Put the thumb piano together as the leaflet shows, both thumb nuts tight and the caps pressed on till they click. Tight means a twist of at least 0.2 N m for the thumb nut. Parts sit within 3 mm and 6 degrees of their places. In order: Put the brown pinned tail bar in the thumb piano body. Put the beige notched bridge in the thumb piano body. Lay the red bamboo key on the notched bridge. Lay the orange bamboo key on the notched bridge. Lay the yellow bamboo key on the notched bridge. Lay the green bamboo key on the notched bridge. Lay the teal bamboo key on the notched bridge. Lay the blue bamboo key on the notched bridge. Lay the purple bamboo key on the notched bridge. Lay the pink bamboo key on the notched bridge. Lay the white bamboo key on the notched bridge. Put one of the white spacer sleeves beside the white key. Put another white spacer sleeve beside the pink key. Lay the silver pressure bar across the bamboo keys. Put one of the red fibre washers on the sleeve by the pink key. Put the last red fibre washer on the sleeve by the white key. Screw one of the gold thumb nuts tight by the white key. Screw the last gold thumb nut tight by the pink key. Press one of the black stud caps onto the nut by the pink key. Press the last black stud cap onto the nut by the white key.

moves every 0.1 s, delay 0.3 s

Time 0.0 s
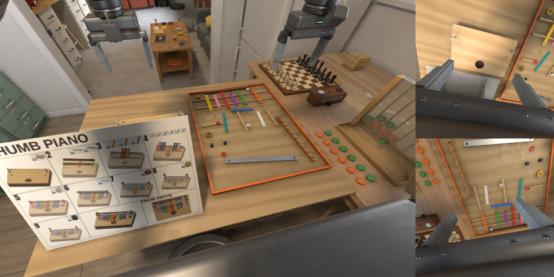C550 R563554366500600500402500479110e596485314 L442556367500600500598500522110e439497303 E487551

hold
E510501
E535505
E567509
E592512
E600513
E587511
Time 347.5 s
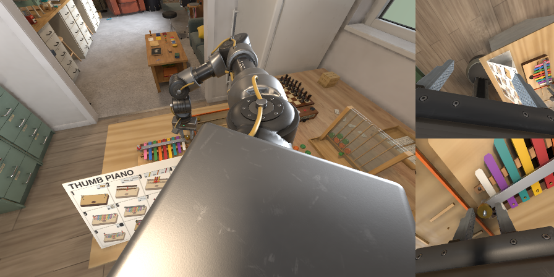C551 R473658379500600500401500511037e525558388 L358555266500600500541500591110e407497227 E434552

hold
hold
R500500500500500500496
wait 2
R500500499500500500496
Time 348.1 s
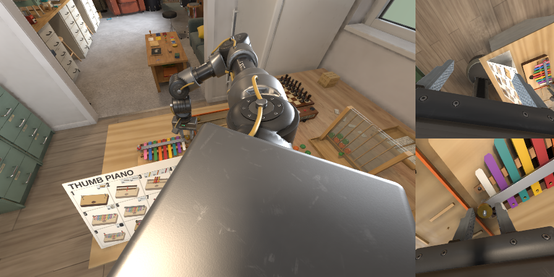C551 R473658379500600500401500511037e525558388 L358555266500600500541500591110e407497227 E434552

hold
R500499500500500500496
R500499500
R500499500500500500496
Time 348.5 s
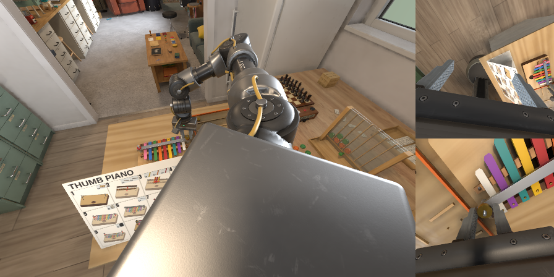C551 R473658379500600500401500511029e524558388 L358555266500600500541500591110e407497227 E434552

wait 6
R500500500500508500500
R500500500500516500500
R500500500500519500500
R500501500500519500500
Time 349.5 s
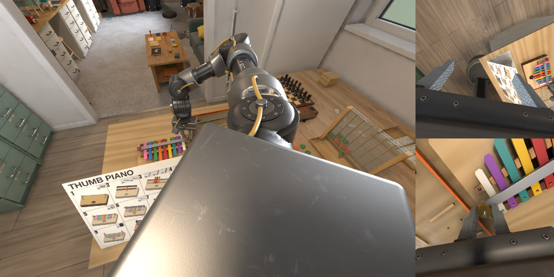C551 R473658379500600500401500511026e524558388 L358555266500600500541500591110e407497227 E434552

R500501500500519500500
R500501500500519500500
R500501500500519500500
R500501500500518500500
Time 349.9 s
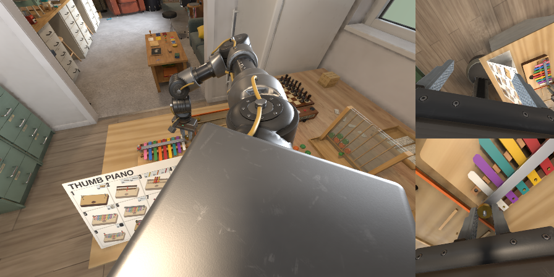C551 R473658379500600500406500535026e525558388 L358555266500600500541500591110e407497227 E434552

R500501500500512500500
hold
hold
hold
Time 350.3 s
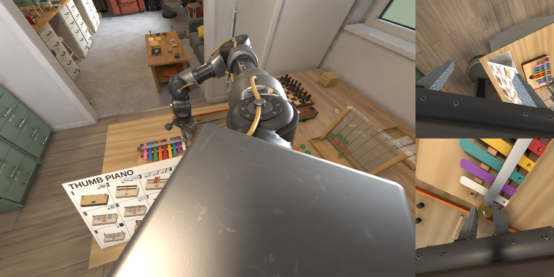C551 R473658379500600500419500559026e525559388 L358555266500600500541500591110e407497227 E434552

hold
R499501500500507500500
R499501500500515500500
R499501500500519500500
R499501500500519500500
